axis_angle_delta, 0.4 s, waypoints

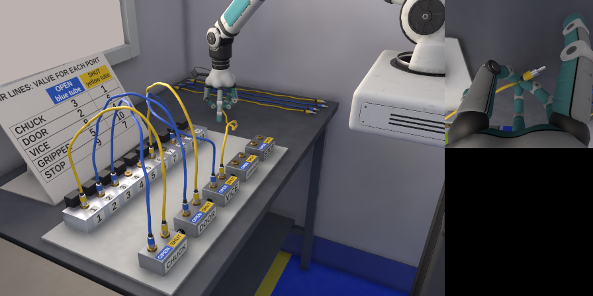R 677 -239 901, 0 0 -100, -73 -69 0, 3, tips 0 -9 133, 99 -32 140, 5 7 133, -6 8 134, -102 -33 138. Base. Camera 54 900 1442, 42 -77 -47, -88 -47 -1

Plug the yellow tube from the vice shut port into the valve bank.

position: -0.7 3.5 6.3; rotation: 0.00 -0.01 1.00 10.1; gripper: 0.0; thumb: 0.0 0.7 -0.5; index: -0.9 0.3 0.5; middle: -0.4 -0.5 -0.5; ring: 0.4 -0.6 -0.5; little: 1.0 0.3 0.6
base: 0.0 0.0 0.0
